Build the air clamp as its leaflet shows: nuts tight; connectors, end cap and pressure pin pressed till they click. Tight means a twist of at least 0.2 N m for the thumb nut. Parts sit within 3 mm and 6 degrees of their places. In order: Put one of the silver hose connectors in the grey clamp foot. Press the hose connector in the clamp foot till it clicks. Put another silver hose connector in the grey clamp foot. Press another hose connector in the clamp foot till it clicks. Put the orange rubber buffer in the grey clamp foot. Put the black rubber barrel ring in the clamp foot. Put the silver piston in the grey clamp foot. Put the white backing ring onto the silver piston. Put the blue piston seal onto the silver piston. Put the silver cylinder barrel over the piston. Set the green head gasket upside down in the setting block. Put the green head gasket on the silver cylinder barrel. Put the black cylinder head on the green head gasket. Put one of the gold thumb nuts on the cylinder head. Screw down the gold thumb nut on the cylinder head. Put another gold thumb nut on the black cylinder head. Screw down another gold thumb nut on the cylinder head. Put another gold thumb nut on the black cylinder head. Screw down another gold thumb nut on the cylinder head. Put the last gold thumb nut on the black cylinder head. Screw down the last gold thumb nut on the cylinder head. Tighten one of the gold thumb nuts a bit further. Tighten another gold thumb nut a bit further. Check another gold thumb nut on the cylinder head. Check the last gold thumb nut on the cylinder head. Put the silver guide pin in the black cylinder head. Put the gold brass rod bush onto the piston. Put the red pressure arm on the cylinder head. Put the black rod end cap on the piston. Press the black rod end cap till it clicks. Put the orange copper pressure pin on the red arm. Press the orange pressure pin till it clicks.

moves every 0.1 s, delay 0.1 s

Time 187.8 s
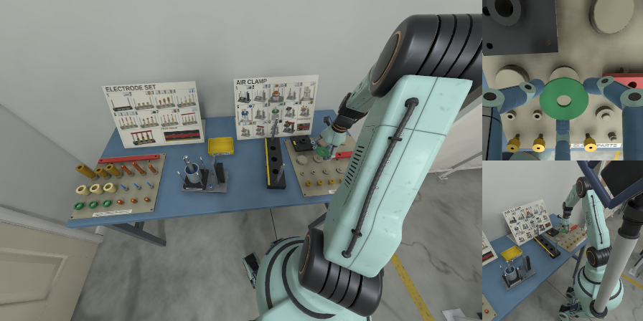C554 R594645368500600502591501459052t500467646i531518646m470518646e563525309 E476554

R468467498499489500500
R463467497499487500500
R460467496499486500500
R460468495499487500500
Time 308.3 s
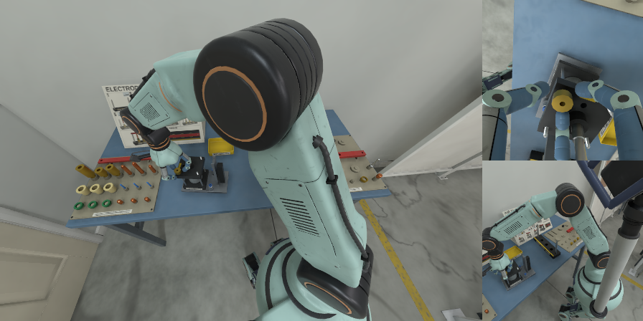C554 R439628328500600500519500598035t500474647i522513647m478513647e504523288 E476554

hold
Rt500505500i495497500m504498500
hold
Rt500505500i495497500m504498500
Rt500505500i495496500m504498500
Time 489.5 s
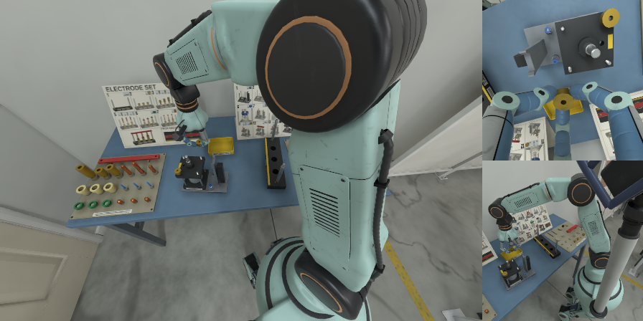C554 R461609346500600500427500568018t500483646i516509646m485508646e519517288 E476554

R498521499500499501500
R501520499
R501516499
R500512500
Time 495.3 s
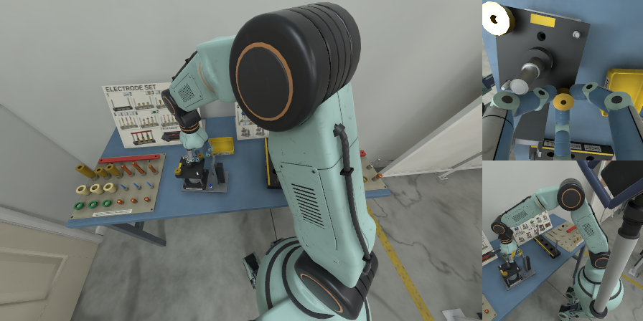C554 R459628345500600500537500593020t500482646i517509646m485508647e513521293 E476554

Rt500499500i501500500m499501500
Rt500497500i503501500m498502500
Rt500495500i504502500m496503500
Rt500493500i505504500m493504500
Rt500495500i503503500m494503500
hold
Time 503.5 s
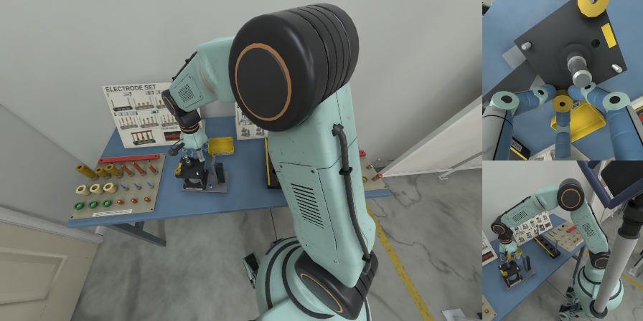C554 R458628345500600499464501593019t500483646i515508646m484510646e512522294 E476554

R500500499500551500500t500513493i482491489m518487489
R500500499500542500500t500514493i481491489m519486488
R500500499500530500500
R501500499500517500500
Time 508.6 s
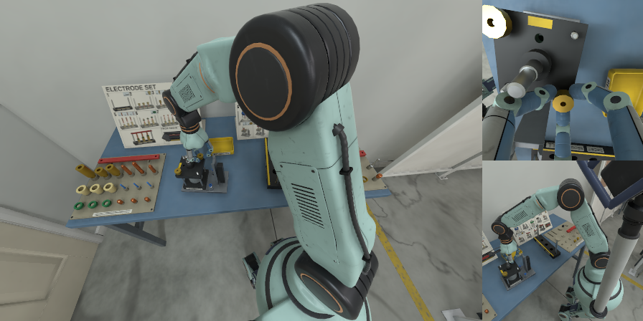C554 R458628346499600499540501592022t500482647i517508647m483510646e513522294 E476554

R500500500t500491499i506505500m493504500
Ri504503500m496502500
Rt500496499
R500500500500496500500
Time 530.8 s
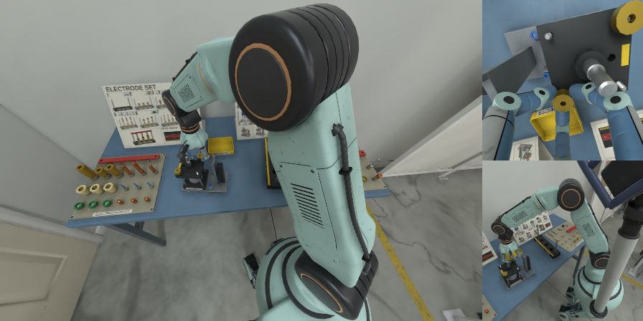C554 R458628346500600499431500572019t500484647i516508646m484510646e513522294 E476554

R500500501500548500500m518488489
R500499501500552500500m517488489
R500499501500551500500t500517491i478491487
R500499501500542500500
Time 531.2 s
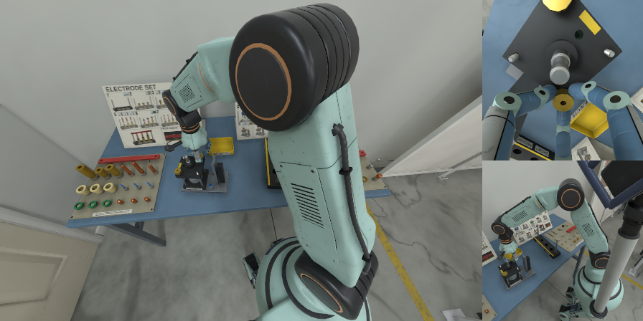C554 R459628346500600499492501600019t500484647i516507646m486510646e513522294 E476554

R500499501500530500500
R500499501500516500500
R500499500500506500500
hold
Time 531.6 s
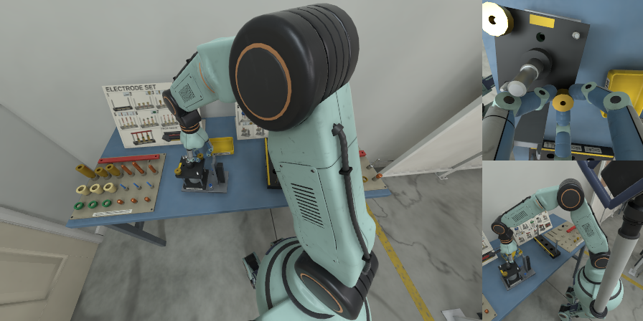C554 R458628346499600499539501592018t500483647i516508646m485509646e513522294 E476554

hold
Rt500511495i486494493m511492494
Rt500504498i495498498m504497498
R500500501t500499500i501500500m499500500
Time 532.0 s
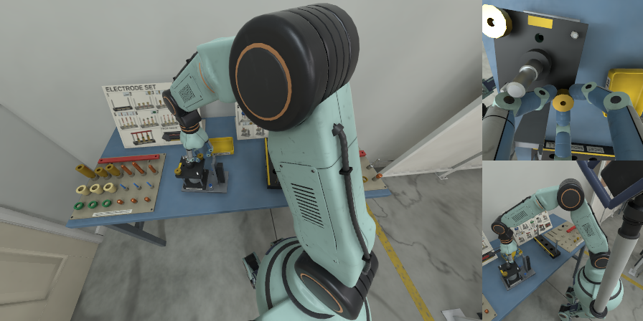C554 R458628346499600499540501592019t500483647i516508646m485510646e513522294 E476554

Rt500497500i502501500m498501500
Rt500496500i504503500m496502500
R500500500t500492499i506505500m493504500
Ri504503500m495503500
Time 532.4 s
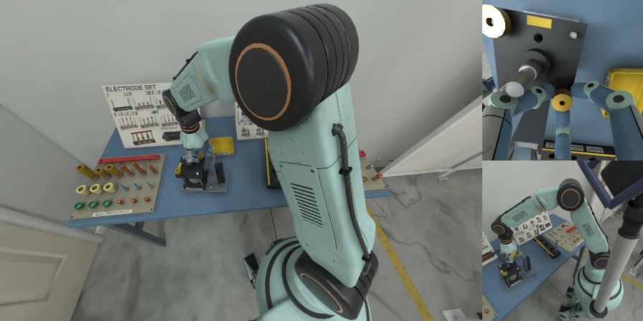C554 R458628346499600499540501592027t500479647i519510646m481511646e513522294 E476554

Rt500496500i502502500m498501500
R500500500500496500500
R500500500500477500500t500501500
R500500500501456500500
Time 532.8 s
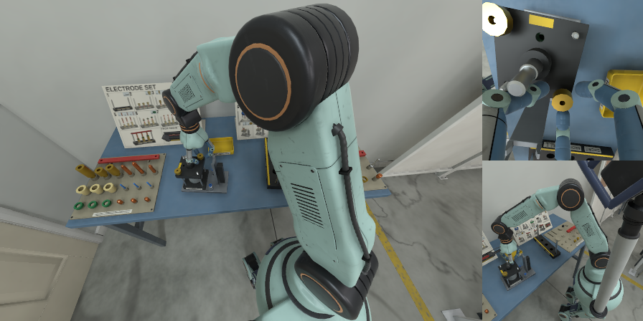C554 R458628346499600499533501594036t500473647i522513647m478513646e513522294 E476554

R500500500501447500500
R500500500500445500500
R500500500500445500500
R500501500500448500500
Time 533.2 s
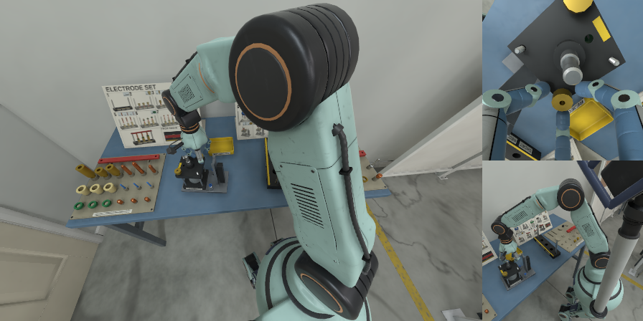C554 R458628346500600500447500585035t500474646i522513647m478513646e513522294 E476554

R500501500500468500500
R500500500500489500500
hold
hold
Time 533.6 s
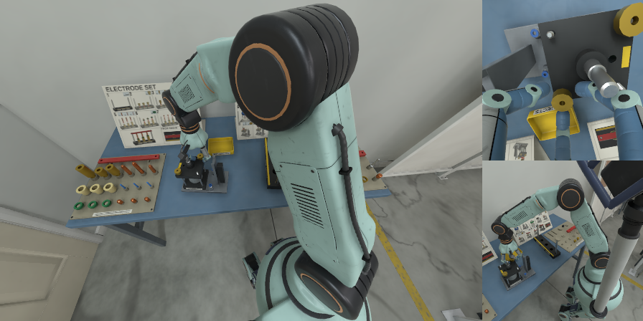C554 R458628346500600500425500566035t500474646i522513647m478513646e513522294 E476554

Rt500504500i496498500m503498500
hold
Rt500504500i496498500m503498500
Rt500504500i496497500m503498500
Rt500504500i496497500m503498500
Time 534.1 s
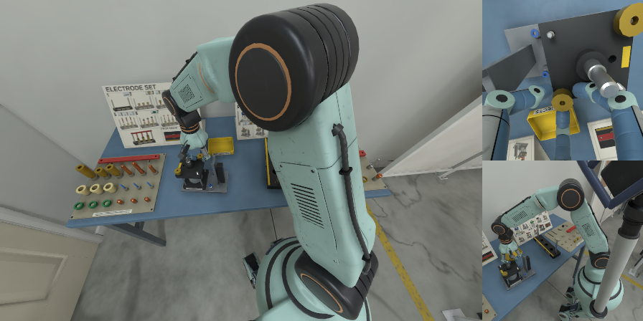C554 R458628346500600500425500566028t500478646i519511647m481511646e513522294 E476554

Rt500504500i496497500m503498500
Rt500499500i499500500m504498500
Rt500501500i498499499m500499500
Rt500507497i490495495m507495496
Rt500514494i484490491m514492492
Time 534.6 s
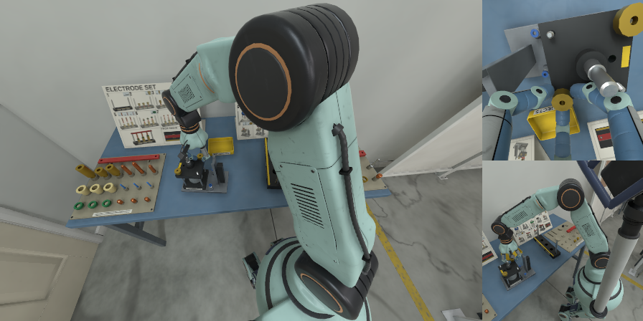C554 R458628346500600500425500566022t500480647i516509647m483510647e513522294 E476554

Rt500515493i482489490m516491491
hold
R500500500500503500500t500511495i486492492m512493493
R500500500500514500500
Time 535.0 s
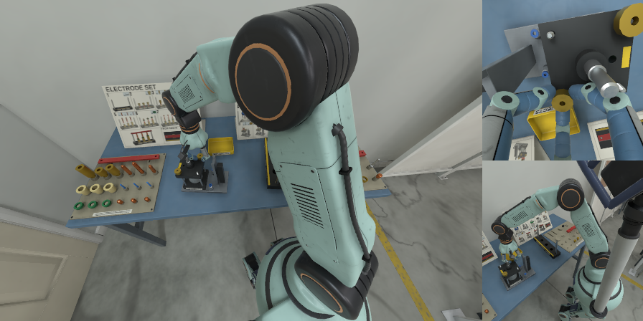C554 R458628346500600500425500566019t500482646i515508646m485509646e513522294 E476554

R501500501500527500500
R501500500500540500500
R500499500500549500500t500512494i484491491m513492493
R500499500500553500500t500513494i482490490m515491492
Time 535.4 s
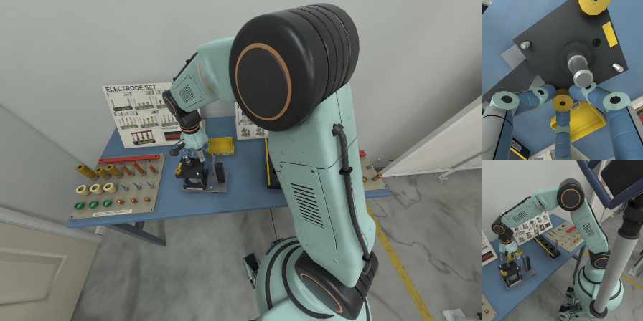C554 R458628346500600500464500593019t500482646i515509646m485509645e513522294 E476554

R500500500500551500500t500515492i481489488m517490490
R500499500500542500500t500516492i480488487m518489489
R500499500500530500500i480488488
R500499500500516500500
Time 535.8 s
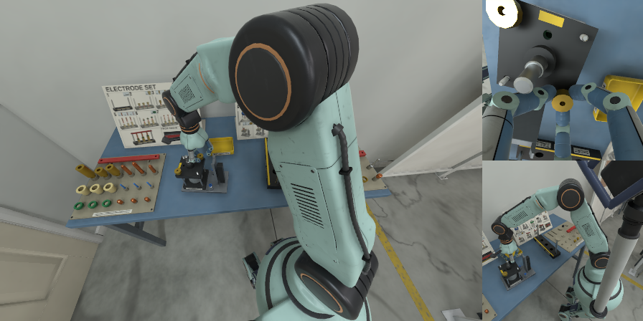C554 R458628346500600500531500595019t500483646i515508646m485509645e513522294 E476554

Rt500510496i486491493m512493494
hold
Rt500511495
Rt500508496i489493494m510494495
R500500500t500503499i496498499m503498499
Rt500499500i501501500m499501500
Rt500497500i503502500m498502500
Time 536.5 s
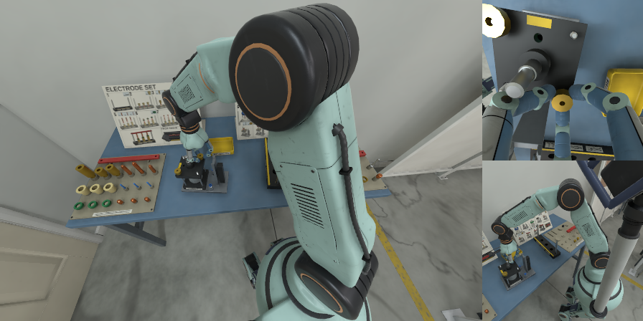C554 R458628346500600500539500592021t500481647i516509647m483510646e513522294 E476554

Rt500495500i504502500m496503500
Rt500494500i507504500m494503500
Ri505503500m496502500
hold
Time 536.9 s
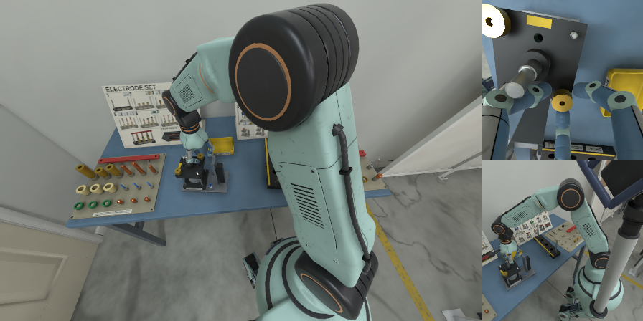C554 R458628346500600500539500592032t500475647i521512647m479512646e513522294 E476554

R500500500500496500500i501500500
R500500500500477500500
R500500500500456500500
R500500500500447500500
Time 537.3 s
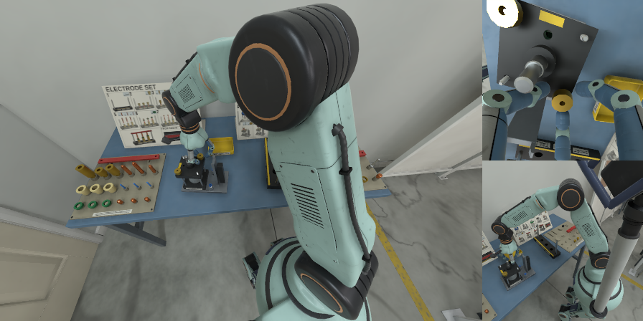C554 R458628346500600500516500599035t500474647i523513647m478513646e513522294 E476554

R500500500500445500500
R500500500500445500500
R501500500500449500500
R501500500500468500500
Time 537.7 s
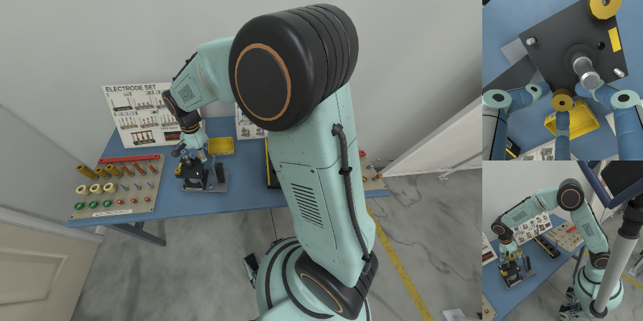C554 R458628346500600500438500579035t500474647i523513647m478513646e512522294 E476554

hold
hold
hold
Rt500505500i495497500m503498501
hold
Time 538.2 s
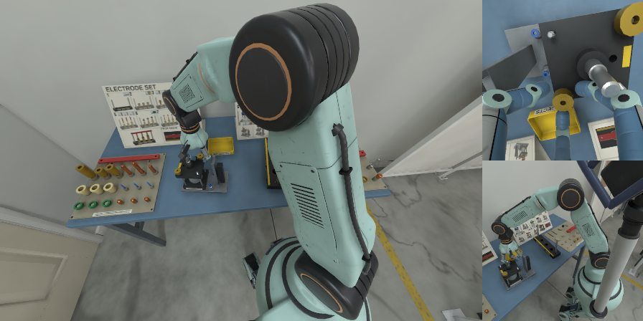C554 R459628346500600500425500566035t500474647i522513647m478513646e513522294 E476554

Rt500505500i495497500m504498500
Rt500505500i495497500m505497500
Rt500505500i495497500m505497500
Rt500505500i499500500m505497500
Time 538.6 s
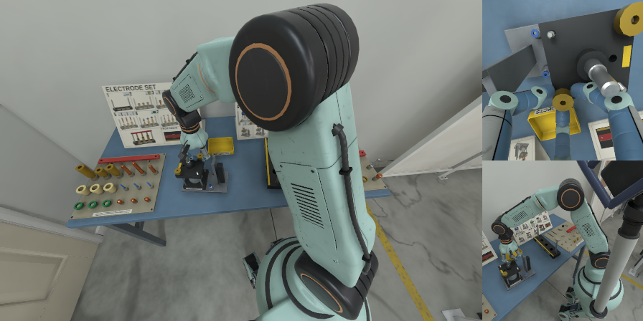C554 R459628346500600500425500566023t500481647i517509647m483510647e513522294 E476554

Rt500501499i497499498m502499499
Rt500507496i489494494m509495495
Rt500512494i483490491m514491491
Rm515491491
Rt500512495
R500499500m514492493
R500499500500507500500
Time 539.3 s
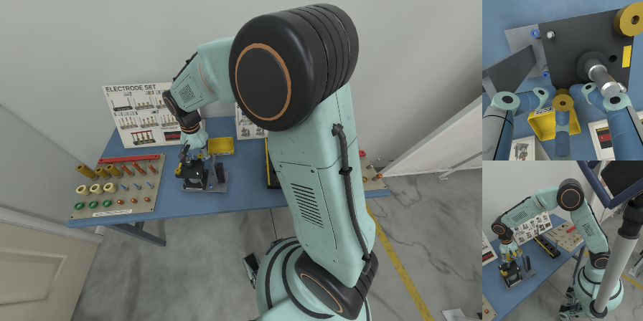C554 R459628346500600500425500566019t500483646i515509647m485508646e513522294 E476554

R499499500500520500500
R499499500500534500500
R500500500500546500500
R500500500500551500500t500513494i484491491m515491491
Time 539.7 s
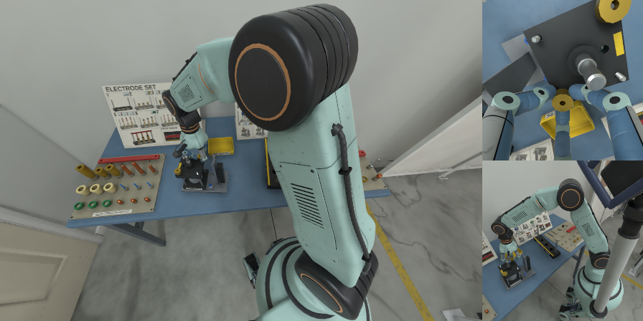C554 R458628346500600499447500585019t500483647i515508647m485509647e512522294 E476554

R500499500500553500500t500514493i482489490m517490490
R500499500500547500500t500516492i480488488m519489488
R500499500500536500500i479488488m520489488
R500499500500523500500
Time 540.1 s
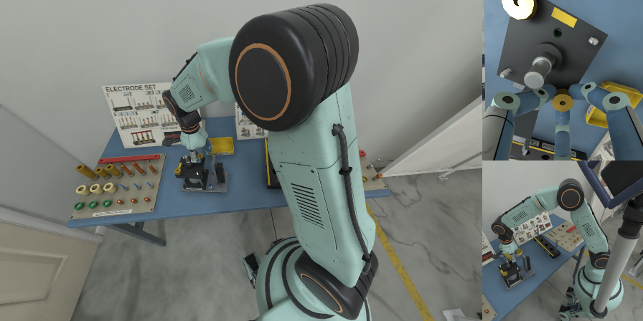C554 R458628346500600500519500598018t500483646i515508647m485509646e513522294 E476554

R500499500500510500500t500514493i482490490m516490490
Rt500512495i485492492m513491493
hold
hold
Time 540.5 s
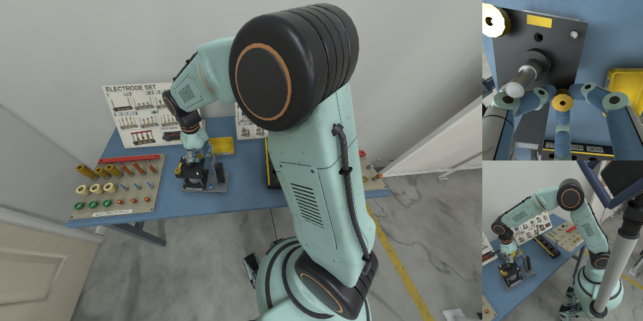C554 R458628346500600500540501592018t500483647i515508647m485509646e513522294 E476554

Rt500512494m514492492
Rt500509495i488493494m511494494
Rt500503498i496498498m504498498
R499499500t500499500i501500500m499500500
Rt500497500i503502500m497501500
Rt500495500i504502500m496502500
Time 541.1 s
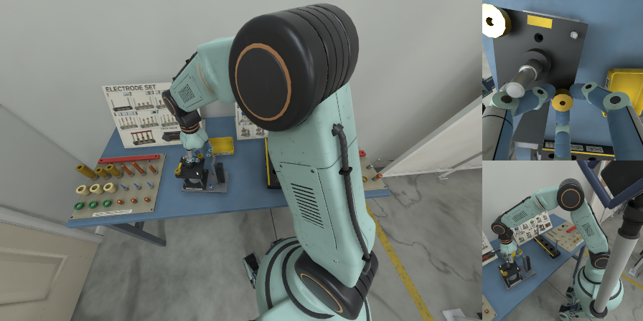C554 R458628346500600500539500592022t500481647i517509647m483510647e512522294 E476554

Rt500492500i506504499m494504499
Rt500495500m495503500
Ri503502500m497502500
R501500500500496500500
